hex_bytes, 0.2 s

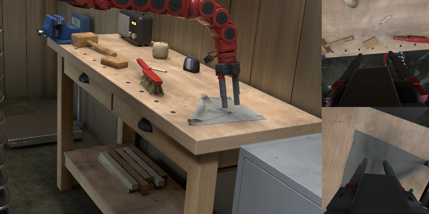R 274 554 1700, 17 97 -20, -77 0 -64, 49. L -120 293 2224, 0 100 0, 47 0 -88, 80. Camera 595, 2 32 95, 100 -7 0

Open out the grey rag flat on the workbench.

7E080D87A80A7E77FB065800800800800800800000
